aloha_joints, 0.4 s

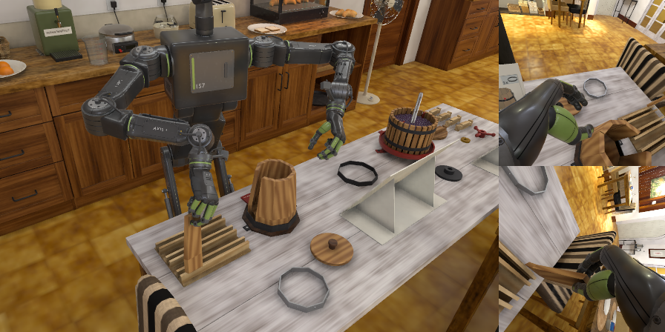R joints 79 39 -88 96 38 -81 34, 581 -229 970, 6 -54 -84, 96 27 -10, 8, tips 16 36 126, 22 59 123, 5 59 120, -10 40 66, -21 39 60. L joints 83 77 -92 117 83 -32 66, 476 221 1031, 1 -70 -71, -98 -13 11, 35, tips 15 -22 124, 24 -72 125, 6 -71 125, -10 -40 66, -21 -39 60. Torso joints 466. Base. Camera 1362 -444 1679, -75 36 -55, 41 91 4
[1.445, 1.348, -1.607, 2.035, 1.440, -0.557, 1.160, 0.36, 0.015, -0.022, 0.124, 0.024, -0.072, 0.125, 0.006, -0.071, 0.125, -0.010, -0.040, 0.066, -0.021, -0.039, 0.060, 1.384, 0.672, -1.535, 1.670, 0.671, -1.406, 0.594, 0.08, 0.016, 0.036, 0.126, 0.022, 0.059, 0.123, 0.005, 0.059, 0.120, -0.010, 0.040, 0.066, -0.021, 0.039, 0.060, 0.466, 0.000, 0.000, 0.000]

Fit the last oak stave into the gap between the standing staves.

[1.445, 1.347, -1.607, 2.035, 1.440, -0.558, 1.160, 0.36, 0.015, -0.021, 0.124, 0.024, -0.071, 0.125, 0.006, -0.071, 0.126, -0.010, -0.040, 0.067, -0.021, -0.039, 0.060, 1.405, 0.746, -1.523, 1.843, 0.720, -1.313, 0.418, 0.00, 0.016, 0.051, 0.121, 0.021, 0.053, 0.120, 0.004, 0.054, 0.119, -0.010, 0.040, 0.067, -0.021, 0.039, 0.059, 0.466, 0.000, 0.000, 0.000]
